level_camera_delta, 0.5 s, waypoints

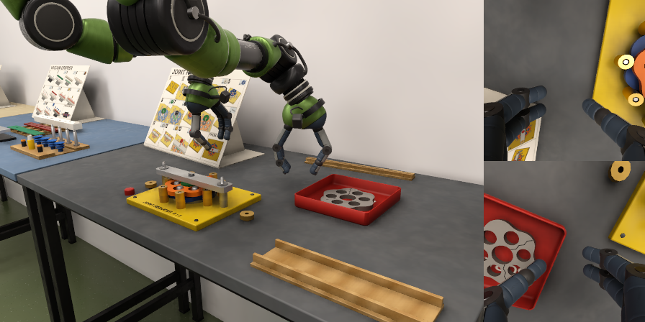R 115 269 840, -7 100 1, -97 -7 23, 42, tips 0 -30 146, 12 29 147, -12 29 147. L -77 238 996, 22 96 17, -64 27 -72, 41, tips 0 30 145, 12 -29 147, -12 -29 146. Base. Camera 1202, -1 29 96, 100 4 0

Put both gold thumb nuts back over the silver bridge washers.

R496519504501414501501t500500500i500499499m500500500 L461505519476366504501t500500500i500500500m500500500 B500500500
